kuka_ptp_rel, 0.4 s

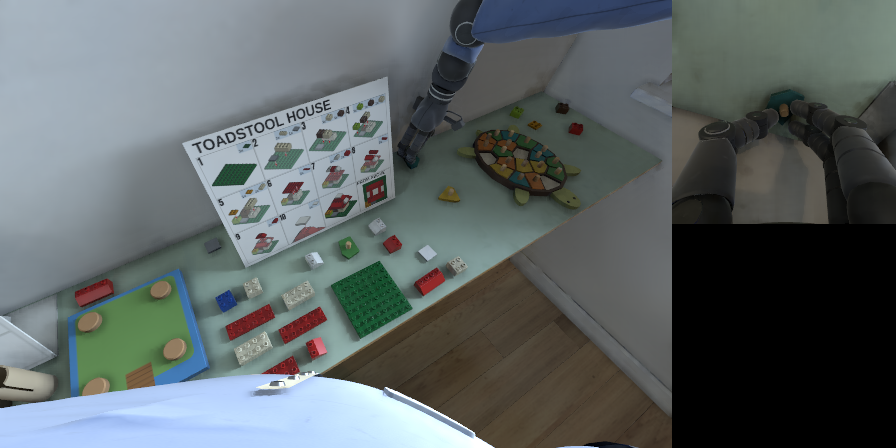R joints 109 23 -123 95 -54 18 11, 820 -52 33, 0 16 -99, -88 47 7, 13, tips 0 -19 176, 15 17 178, -15 17 178. Torso joints 607. Base. Camera 128 12 612, 56 13 -82, 22 -97 0

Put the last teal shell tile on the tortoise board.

PTP_REL {A1 -0.01, A2 -0.02, A3 -0.01, A4 -0.05, A5 0.00, A6 0.03, A7 -0.02}
GRIP(0.6)
SET_thumb({thumb_x 0.0, thumb_y 3.3, thumb_z 0.9})
SET_index({index_x 0.0, index_y -5.0, index_z 0.1})
SET_middle({middle_x 0.0, middle_y -5.3, middle_z 0.1})
